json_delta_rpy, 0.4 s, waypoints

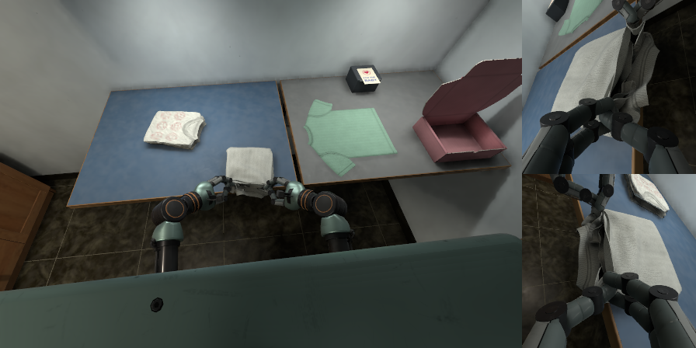R 422 -70 825, 57 60 -56, 81 -27 53, 0, tips 0 -1 141, 12 2 143, -12 5 145. L 447 69 830, 56 -61 -56, -74 -5 -68, 0, tips 0 -2 141, 12 -2 144, -12 1 143. Base. Camera 117 -7 1476, 49 -5 -87, -11 -99 0

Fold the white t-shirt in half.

{"right": {"position": {"x": -1.6, "y": 0.3, "z": -8.7}, "rotation": {"roll": -0.4, "pitch": -1.5, "yaw": 0.0}, "thumb": {"thumb_x": 0.0, "thumb_y": 15.3, "thumb_z": -9.1}, "index": {"index_x": 0.0, "index_y": -12.7, "index_z": -6.9}, "middle": {"middle_x": 0.0, "middle_y": -16.1, "middle_z": -8.0}}, "left": {"position": {"x": -2.5, "y": 0.6, "z": -7.9}, "rotation": {"roll": -0.1, "pitch": -1.2, "yaw": 0.1}, "thumb": {"thumb_x": 0.0, "thumb_y": -14.6, "thumb_z": -9.4}, "index": {"index_x": 0.0, "index_y": 14.5, "index_z": -7.5}, "middle": {"middle_x": 0.0, "middle_y": 11.6, "middle_z": -6.3}}}
